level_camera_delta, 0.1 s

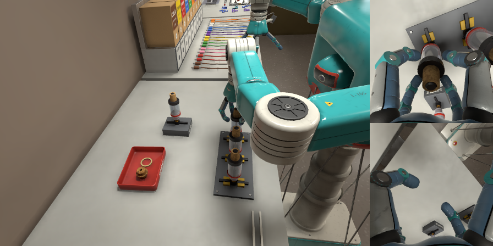R 251 374 895, 0 100 0, -20 0 -98, 48, tips 0 -31 111, 97 0 108, 0 31 111, -95 0 110. L 122 449 570, 0 100 0, 24 0 -97, 48, tips 0 31 122, 30 0 122, 0 -31 123, -30 0 122. Base. Camera 564, -6 63 78, 99 10 0

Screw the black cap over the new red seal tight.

R500500500500500500501t500499500i500500500m500500500r498500498 L500500500500500500507t500503500i504500500m500497500r497500500 B500500500
